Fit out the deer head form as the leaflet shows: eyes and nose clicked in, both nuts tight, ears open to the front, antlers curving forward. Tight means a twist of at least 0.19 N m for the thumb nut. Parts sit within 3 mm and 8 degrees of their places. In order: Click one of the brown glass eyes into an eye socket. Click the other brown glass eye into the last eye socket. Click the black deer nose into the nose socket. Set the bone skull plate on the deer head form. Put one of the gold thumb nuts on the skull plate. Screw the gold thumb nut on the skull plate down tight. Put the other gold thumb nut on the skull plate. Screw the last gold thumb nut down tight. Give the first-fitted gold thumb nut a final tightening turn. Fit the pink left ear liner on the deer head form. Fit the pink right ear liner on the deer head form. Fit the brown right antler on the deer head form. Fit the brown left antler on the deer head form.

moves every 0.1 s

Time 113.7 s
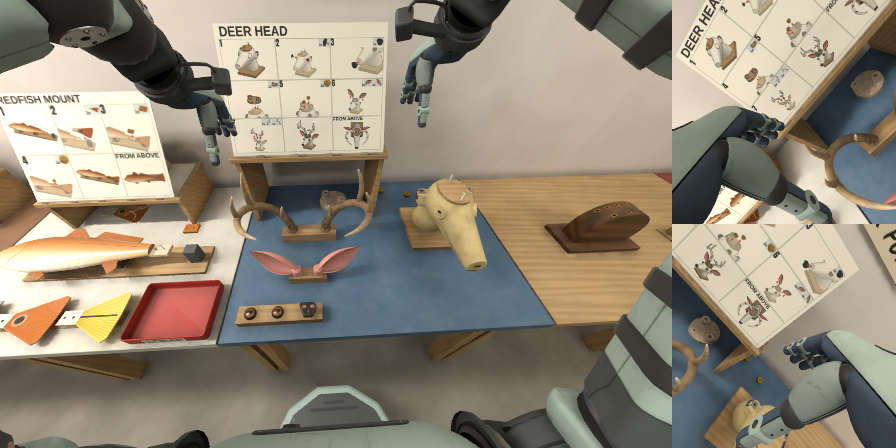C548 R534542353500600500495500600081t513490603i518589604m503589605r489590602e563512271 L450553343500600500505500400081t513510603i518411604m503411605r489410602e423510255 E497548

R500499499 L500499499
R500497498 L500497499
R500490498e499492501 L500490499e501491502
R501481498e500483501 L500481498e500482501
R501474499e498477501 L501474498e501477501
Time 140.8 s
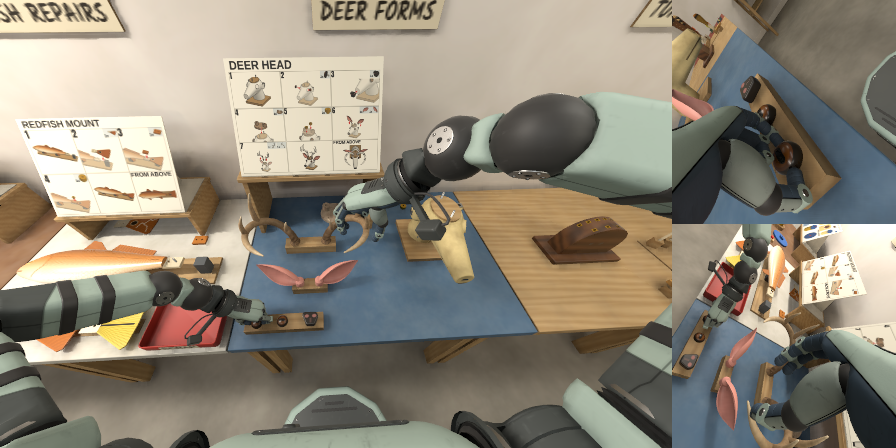C548 R511580314500600500408500538044t513511605i520568606m505568605r491534555e595529274 L444667303500600500400500495015t514480590i514441591m505463557r492466552e382572270 E497548

Lr500500498
L500499499
L500498499m500499498r500499498
L500496499
L500495499
L500495499
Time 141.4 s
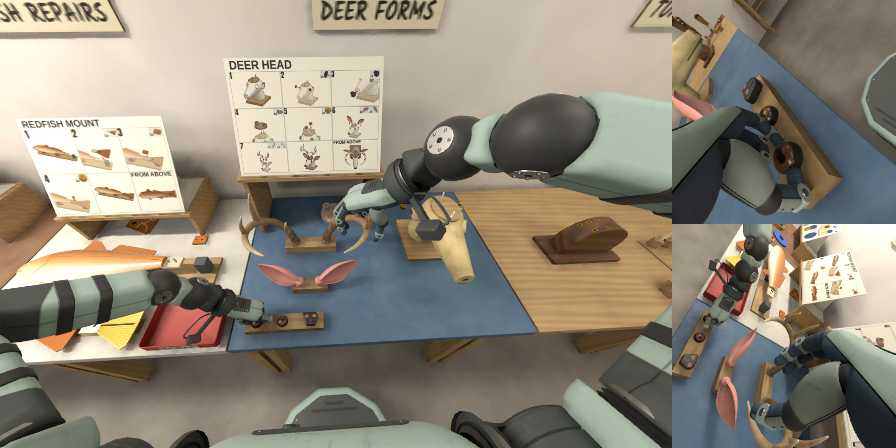C548 R511580314500600500408500538044t513511605i520568606m505568605r491534555e595529274 L444666303500600500400500495016t514480590i514441591m505462554r492465549e382571269 E497548

L500496499
hold
hold
hold
L500498499
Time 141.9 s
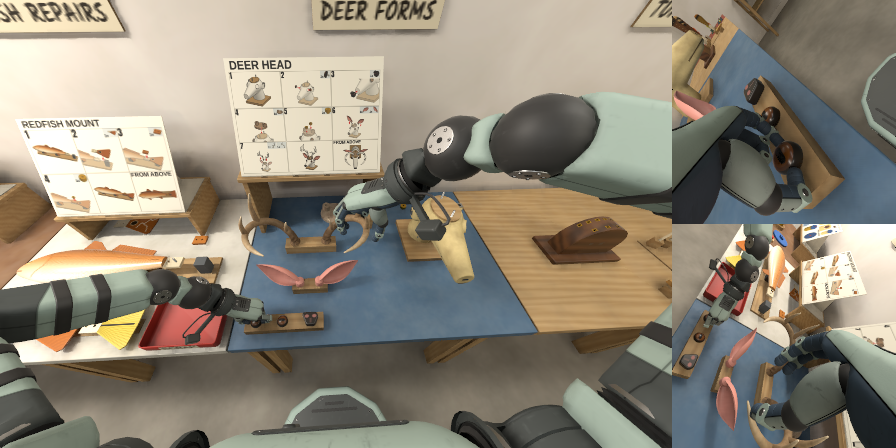C548 R511580314500600500408500538044t513511605i520568606m505568605r491534555e595529274 L444666303500600500400500495016t514480590i514441591m505462554r492465549e382571269 E497548

L500496499
L500494499
L500493499
L501492499
L501491499
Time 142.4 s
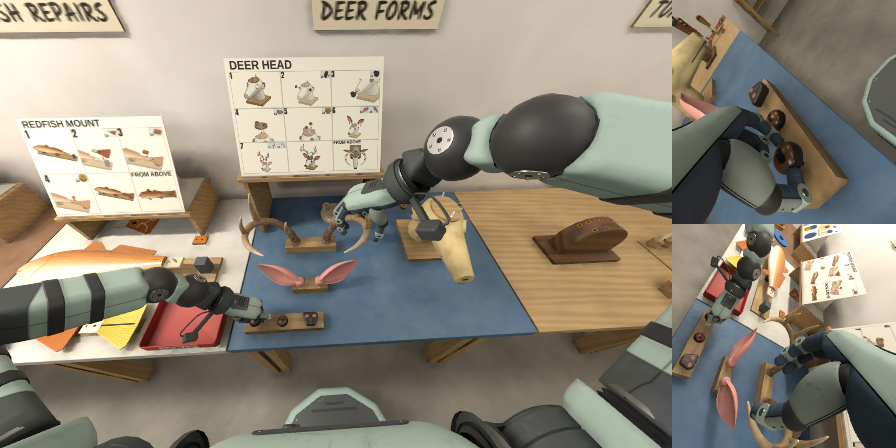C548 R511580314500600500408500538044t513511605i520568606m505568605r491534555e595529274 L444662303500600500400500495016t514480590i514441591m505462554r492465549e382570268 E497548

L501491499
L500492499
L500493499
L501495499
L501497499
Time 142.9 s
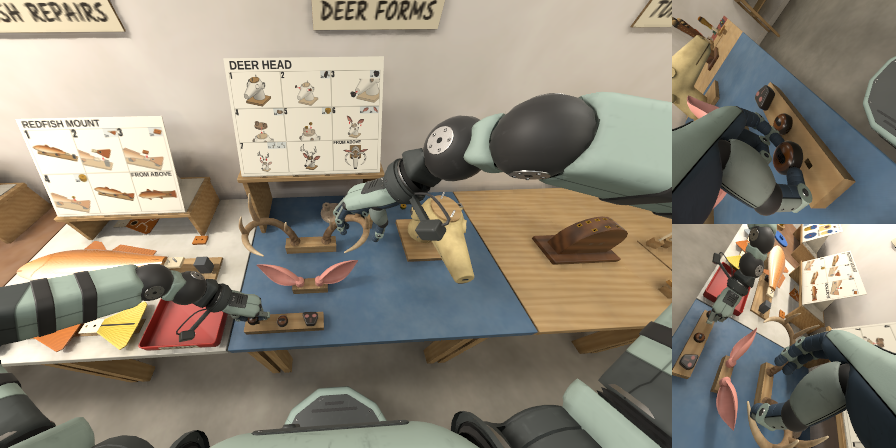C548 R511580314500600500408500538044t513511605i520568606m505568605r491534555e595529274 L444659303500600500400500495016t514480590i514441591m505462554r492465549e381568266 E497548

hold
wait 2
Rt500499500i500501500m500499500
Rt500495501i499506501m499490496
Rt499487501i496514501m499475482
Rt500482499i495516499m500471466
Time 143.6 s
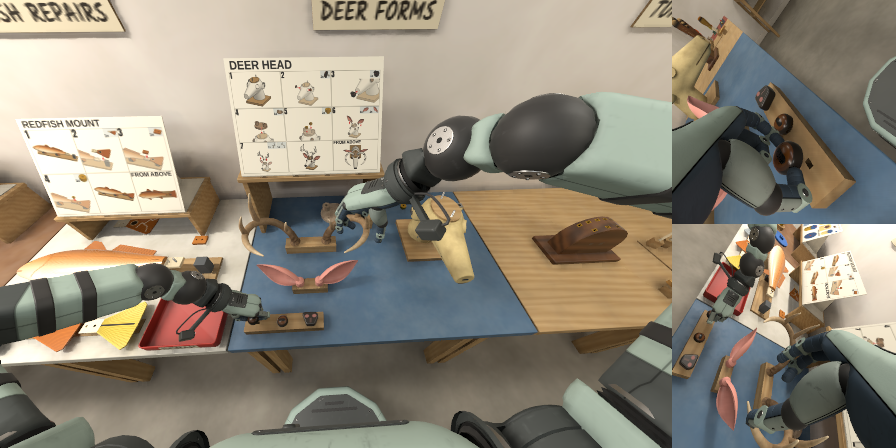C548 R511580314500600500408500538049t512502606i517579607m504550595r491534555e595529274 L444659303500600500400500495016t514480590i514441591m505462554r492465549e381568266 E497548

Rt500484498i495514497m501480464 Lt501498499i500505499r500499499
Rm501492478
Ri498506498
Rm500500496
hold
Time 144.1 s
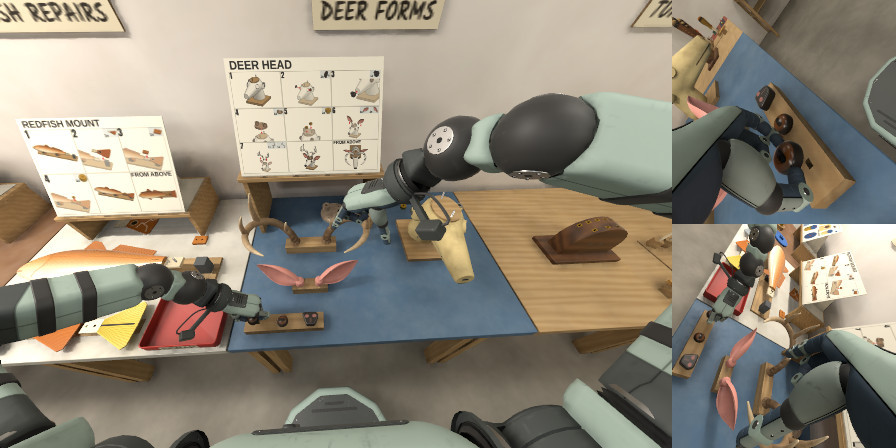C548 R511580314500600500408500538060t512490603i513588604m505536565r491534555e595529274 L444659303500600500400500495016t515480590i514441591m505462554r491464548e381568266 E497548

hold
R497503498500499500500t500507501i500496501m500500499 L500497499
R492506497500497500500t500510498i500492501 L500494499
R487511496500496500500t500512493i500490497 L500491499
R484514495500495501500t500512488i500490492 L499488500
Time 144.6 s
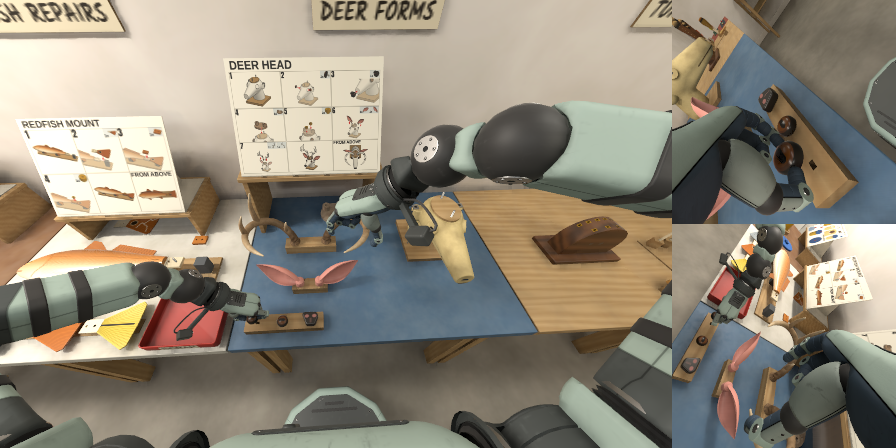C548 R507583314500600500406500534043t513502600i513579603m505537563r491534555e593529276 L444657303500600500400500495016t515480590i514441591m505462554r491464548e381567265 E497548

R481518493500493501500t500511488i499490488 L498486499
R479521491500492500500t500508493i500491490 L498484499
R478523491500492500500 L499484499
R476523492501492500500t500503499i500496498 L499484499
R476522494501492501500t500502499i500497499 L498484499
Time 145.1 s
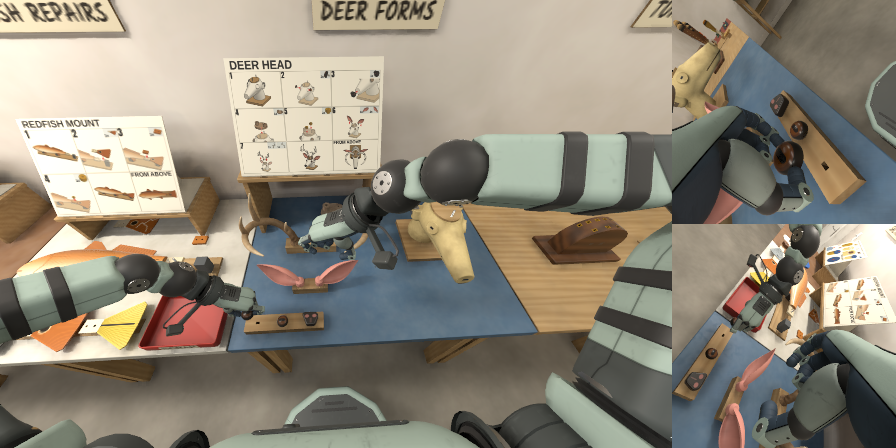C548 R496593310500600500402500522028t513512591i513568592m505537563r491534555e585530284 L443650303500600500400500495016t515480590i514441591m505462554r491464548e379564261 E497548

R476521494500492501500t500505499m500500499 L497484499e497499493
R477521493500492500500t500501500 L497484498
R477522493500492500500t500502500i500497500 L497485498
R477524493500492500500t501504500i501494499m500500498r500500498 L495484499
R478524494500493501500t500499500i500500501m500500501r501500500 L494484499
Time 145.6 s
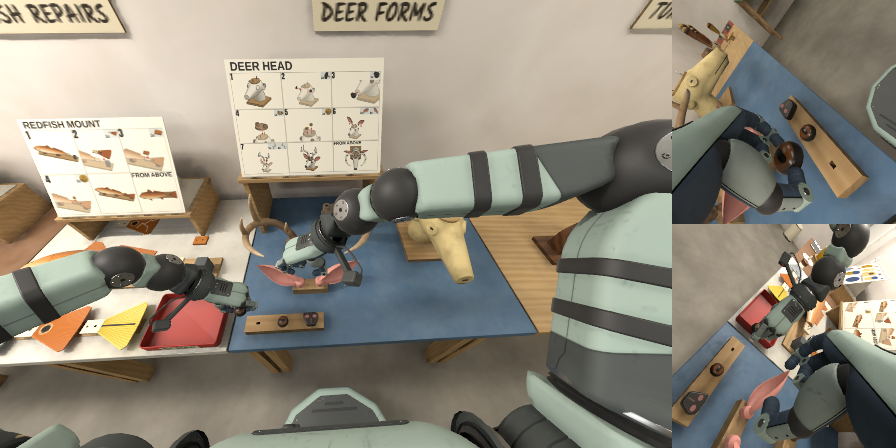C548 R482607307500600500400500506020t513516590i514562591m505537561r491534554e573534294 L440642303500600500400500495016t515480590i514441591m505462554r491464548e378564257 E497548

R480524495500495501500i500502500m500500501r500500501 L493485499
R483525496500497500500t500497500r500500501 L493486498
R484526496501497500500e479517515 L493486499
R484527496 L492486499
R483528496500498501500 L492487500
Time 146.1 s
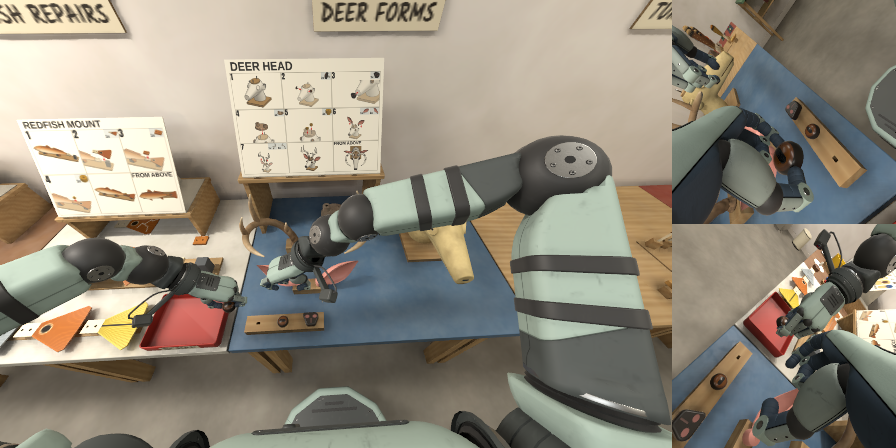C548 R472621306500600500400500501025t513514590i513565591m505537562r492534555e561541301 L436635303500600500400500495016t515480590i514441591m505462554r491464548e376563252 E497548

R482528496500497501500 L491487500
R483528496 L491486499
R485527496500498500500 L491486499
R487528497500498500500 L492486498
R488529498 L492487498
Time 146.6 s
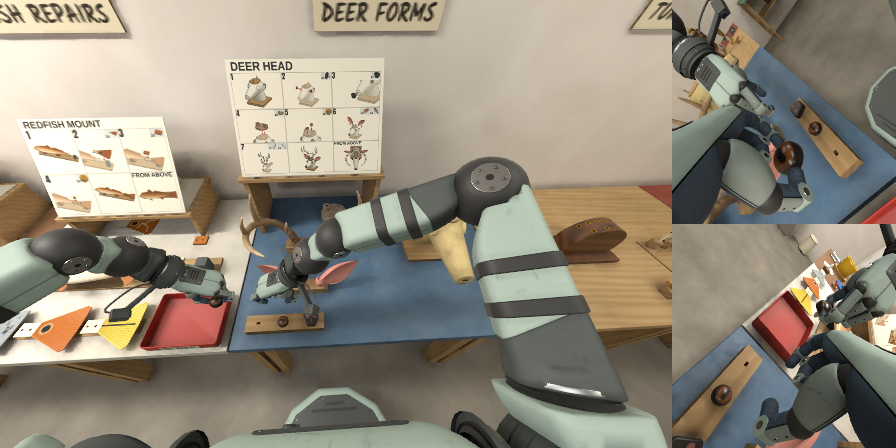C548 R464636305500600499400500496025t513514590i513565591m505537562r492534555e550551306 L431628303500600500400500495016t515480590i514441591m505462554r491464548e376563248 E497548

R492531498501499500500 L492487499
R496533498 L491486500t499498499
R500533499e493527506 L491486499
R501533499 L492486498
R501529498 L493488498
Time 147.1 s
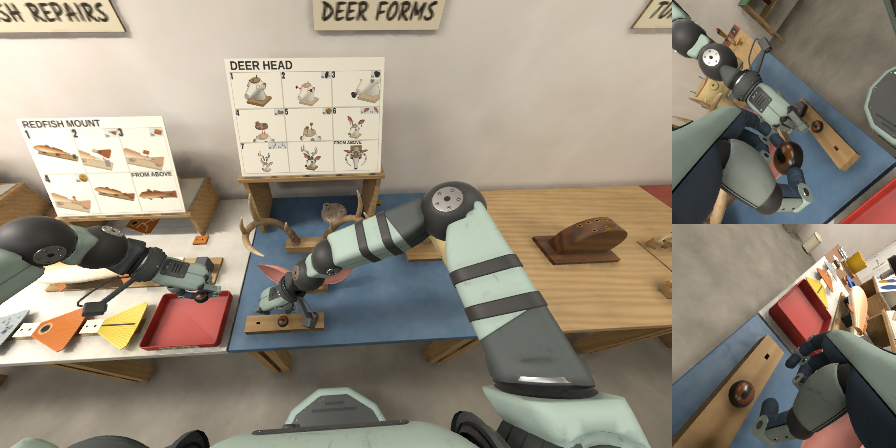C548 R462653304500600500400500495025t513514590i513565591m505537562r492534555e544563309 L426621303500600500400500495016t514480590i514441591m505462554r491464548e375563245 E497548

R501525498 L494489499
R501518498 L495492499
R501512499 L496494499
R501506499
hold
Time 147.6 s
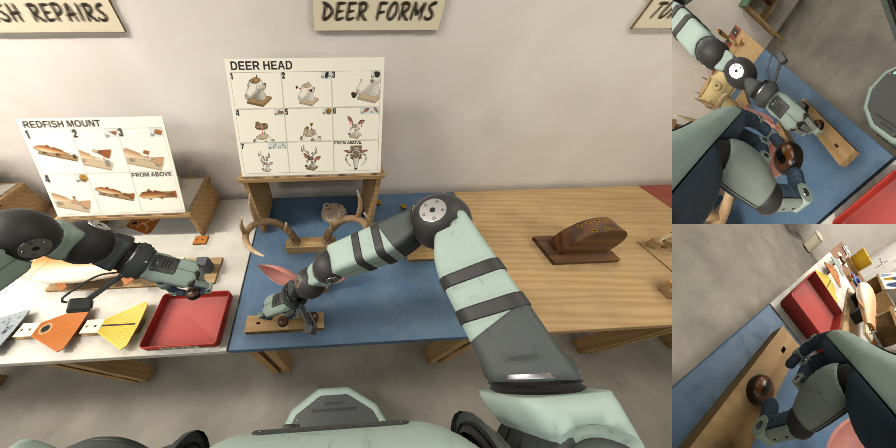C548 R462661304500600500400500496025t513514590i513565591m505537562r492534555e542569310 L424618303500600500400500495016t514480590i514441591m505462554r491464548e375562245 E497548

L501499499
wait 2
R501500499
R502502499
R502505499
R502507500
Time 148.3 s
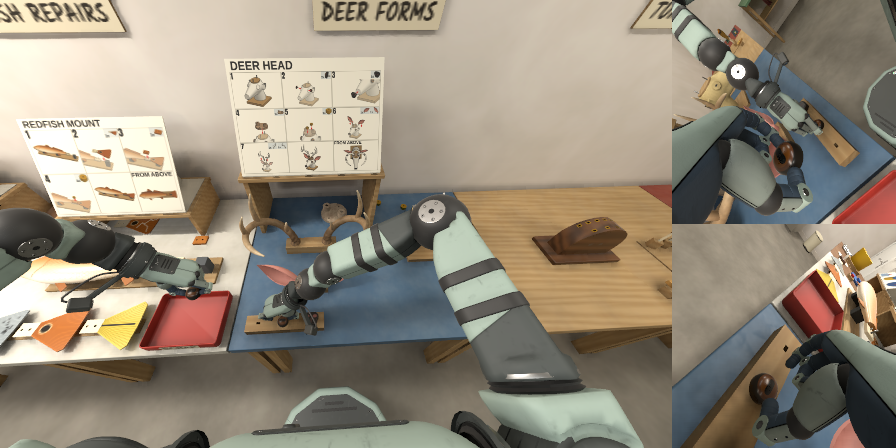C548 R462662304500600500400500496025t513514590i513565591m505537562r492534555e542570310 L424618303500600500400500495016t514480590i514441591m505462554r491464548e375562245 E497548

R502509500
R502509500
R501508499
R501508498
R501506499
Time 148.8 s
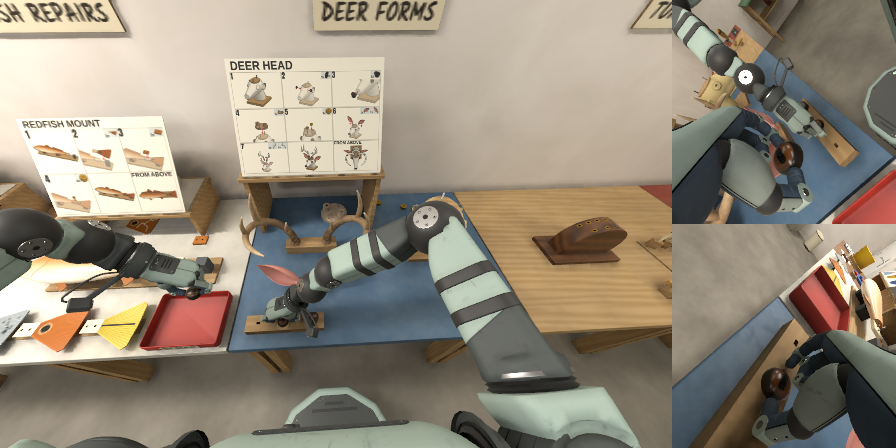C548 R462667304500600500400500496025t513514590i513565591m505537562r492534555e542573310 L424618303500600500400500495016t514480590i514441591m505462554r491464548e375562245 E497548

R501504499
R501502499
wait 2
Rt500503500i500497500
Rt500505500i500495500
hold
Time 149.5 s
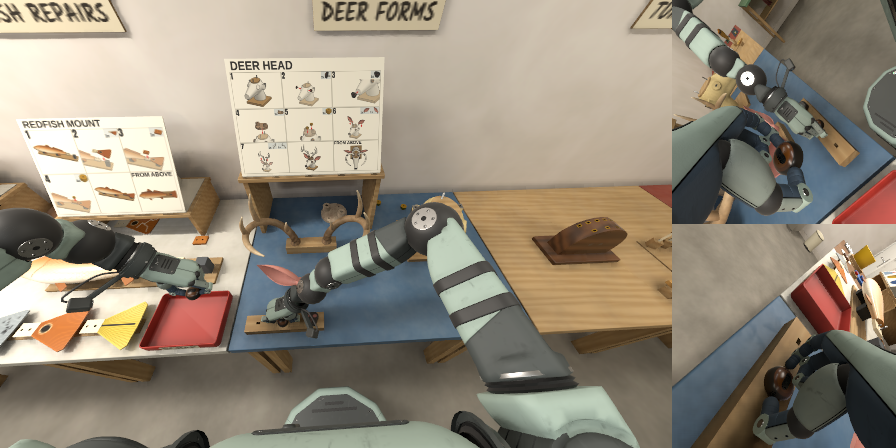C548 R462668304500600500400500496021t513516590i514563591m505537562r492534555e541574310 L424618303500600500400500495016t514480590i514441591m505462554r491464548e375562245 E497548

Rt501503500i501495500
Ri501496500
Rt500499500i500500501
Ri500499500m500500499
Rt499502499i500498499m500500497r500500497
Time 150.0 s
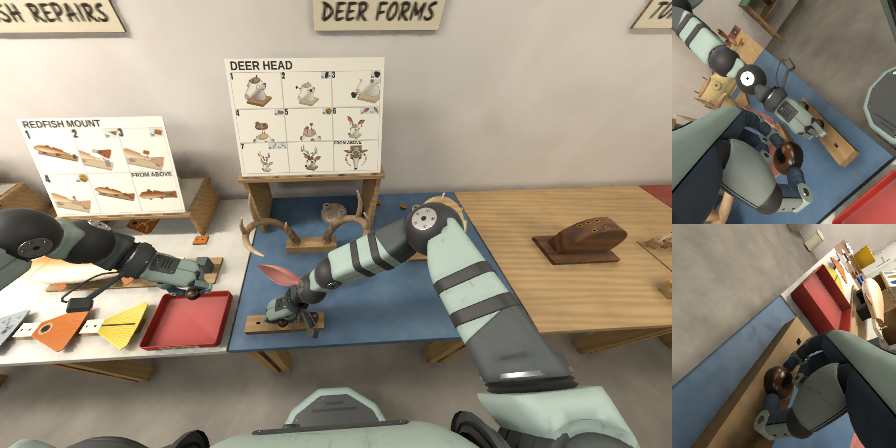C548 R462668304500600500400500496018t514517591i514559591m505537562r492534555e541574310 L424618303500600500400500495016t514480590i514441591m505462554r491464548e375562245 E497548

Rt500502499
Rt500504499i500496499m500500497
Ri501495499m500500497r500500498
Rr500500498
Rt501503499m500500497r500500498
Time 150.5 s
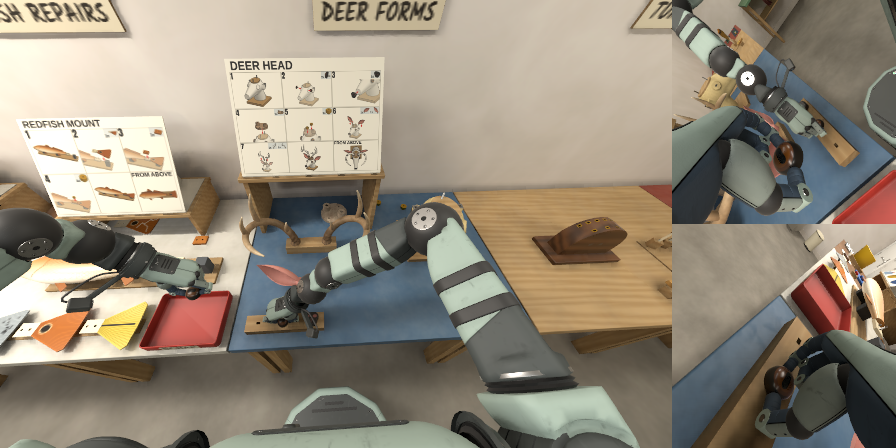C548 R462668304500600500400500496016t514519590i514558591m505537558r492534552e541574310 L424618303500600500400500495016t514480590i514441591m505462554r491464548e375562245 E497548

Rr500500498
Rt500503499m500500498r500501498
hold
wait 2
Rm500501499r500501499
Lt499498500i501505498
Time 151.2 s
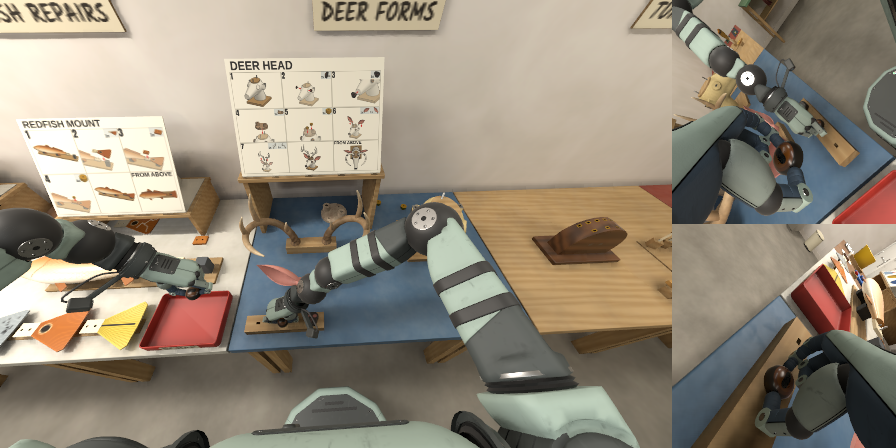C548 R462668304500600500400500496016t514519590i515558591m505537555r492535549e541574310 L424618303500600500400500495016t514480590i514441591m505462554r491464548e375562245 E497548

hold
hold
R501498499
R501497500
R501495500
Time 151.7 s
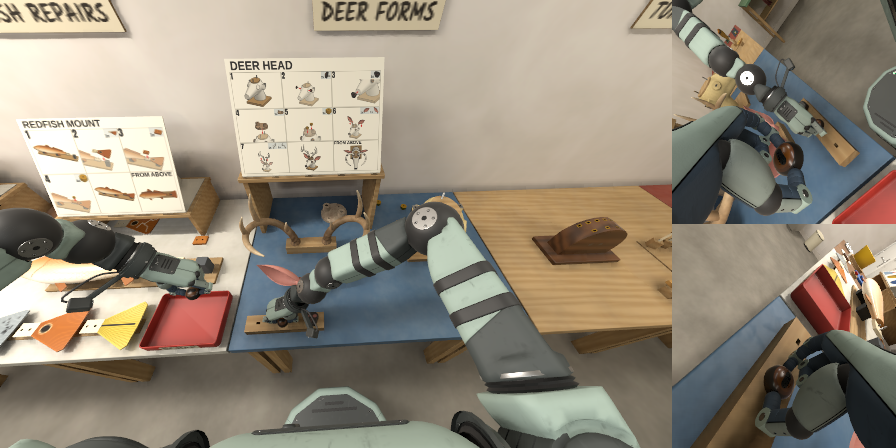C548 R462667304500600500400500496016t514519590i514558591m505538554r492536548e541574310 L424618303500600500400500495016t513481591i514442591m505462554r491464548e375562245 E497548

R501494499
R501493499
R501493499
R501492499
R501493499
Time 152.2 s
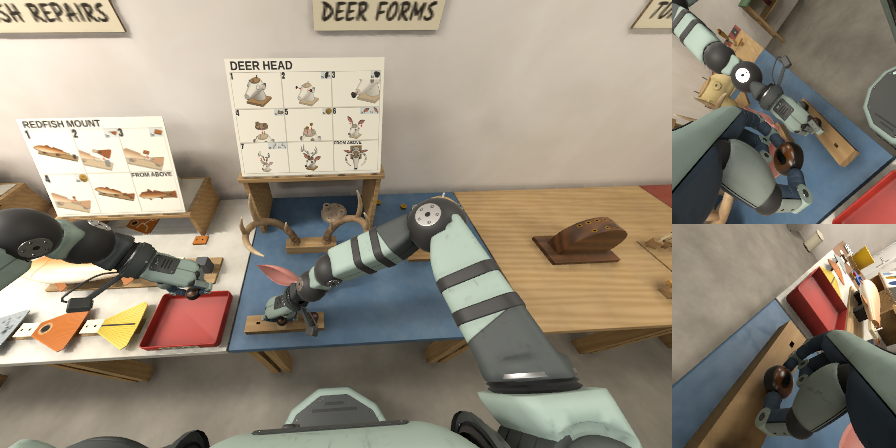C548 R463664304500600500400500496016t514519590i514558591m505538554r492536548e542571310 L424618303500600500400500495016t513481591i514442591m505462554r491464548e375562245 E497548

R500493500
R500493500
R501494499
R502496499
hold
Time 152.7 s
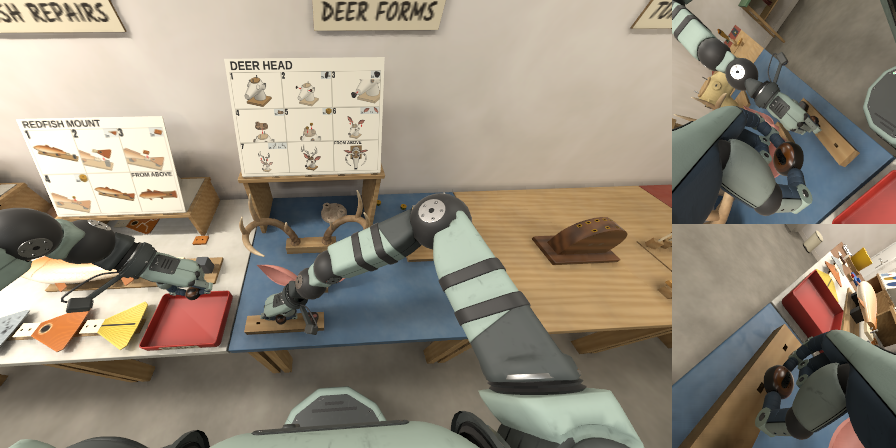C548 R462661304500600500400500495016t514519590i514558591m505538554r492536548e542569310 L424618303500600500400500495016t513481591i514442591m505462554r491464548e375562245 E497548

R501499499
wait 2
R502495499e504501501
R503489499
R504481499 L502499499
R505475499
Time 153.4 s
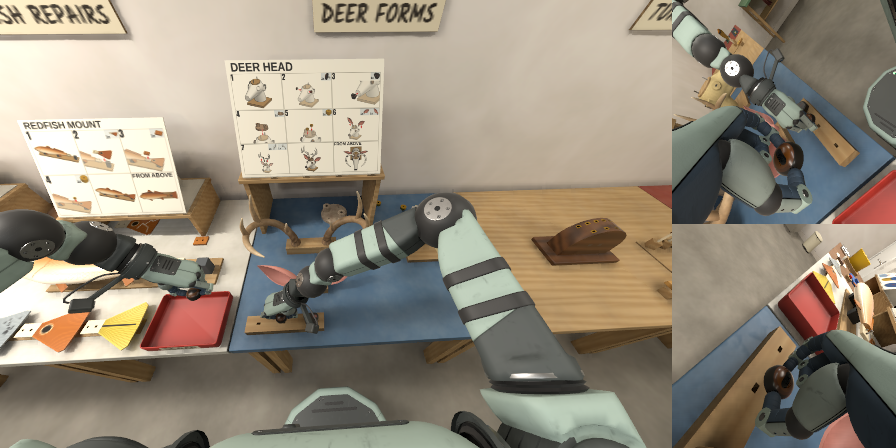C548 R463659304500600500400500496016t514519590i514558591m505538554r492536548e544568310 L424619303500600500400500495016t513481591i514442591m505462554r491464548e375562245 E497548

R506469500
R506466499
R507464499
R508464500
R510465501
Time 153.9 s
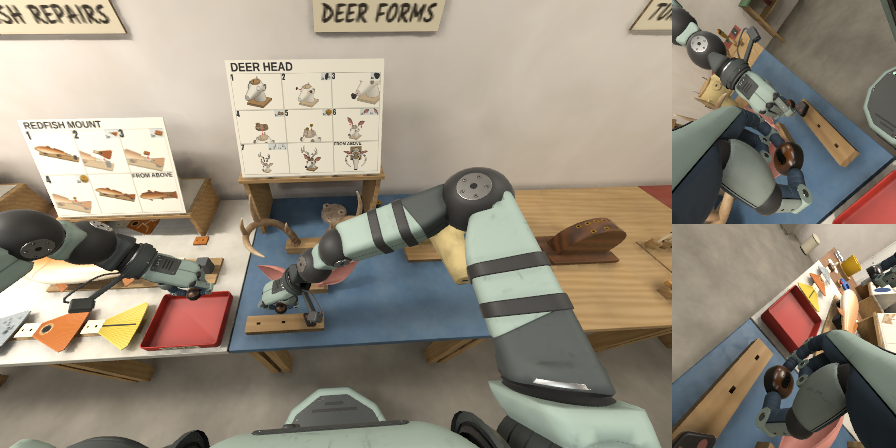C548 R466641305500600500400500496016t514519590i514558591m505538554r492536548e550554307 L424619303500600500400500495016t513481591i514442591m505462554r491464548e375562245 E497548

R512467501499501500500
R514468501e520483492
R516468501500502500500
R516471500
R513474500500501500500
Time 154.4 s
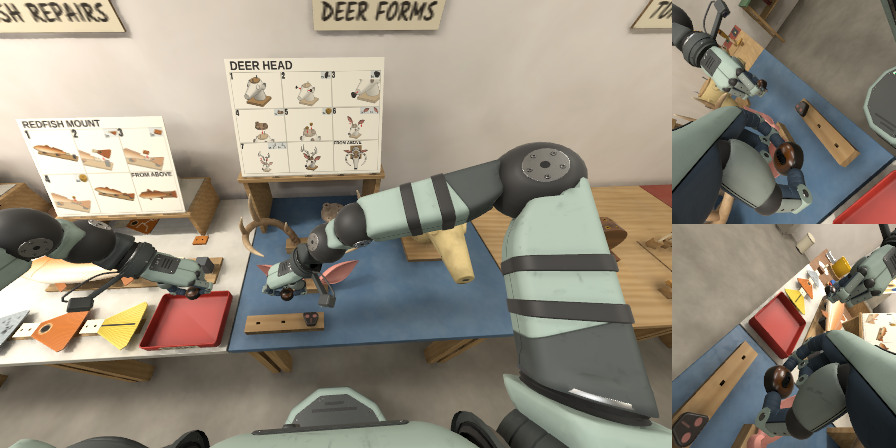C548 R473624306500600500400500498016t514519590i514558591m505538554r492536548e560543302 L424618303500600500400500495016t513481591i514442591m505462554r491464548e375562245 E497548

R510481500
R508486501500501500500
R505492500 Lt501497498
hold
hold
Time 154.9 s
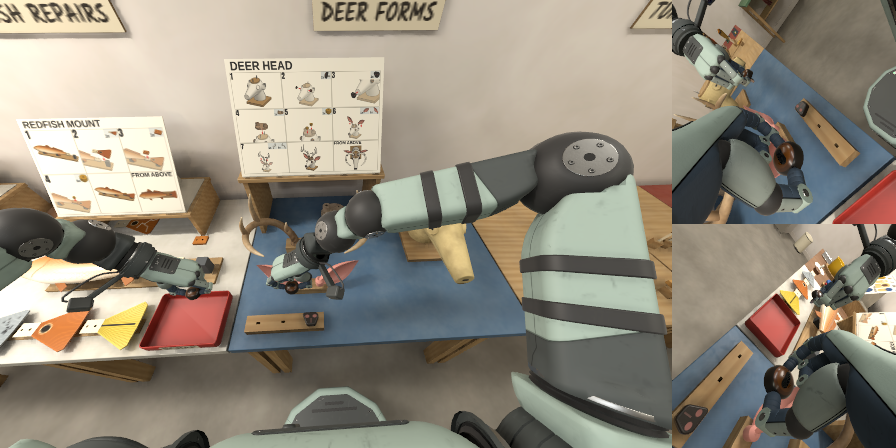C548 R476618306500600500400500499016t514519590i514558591m505538554r492536548e564540300 L424618303500600500400500495016t514481590i514442591m505462554r491464548e375562245 E497548

hold
B500497500
B500488500
B500475500
B500462501
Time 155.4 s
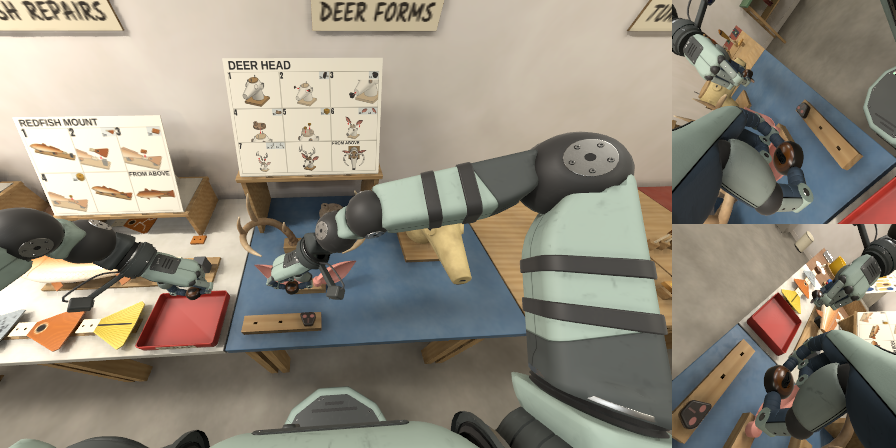C548 R477618306501600500400501499016t514519590i514558591m505538554r492536548e568540300 L425619303501600500400501495016t515481590i514442591m505462554r491464548e379562245 E497548

B500451501
B500442501
B500436501
B500434501
B500435501
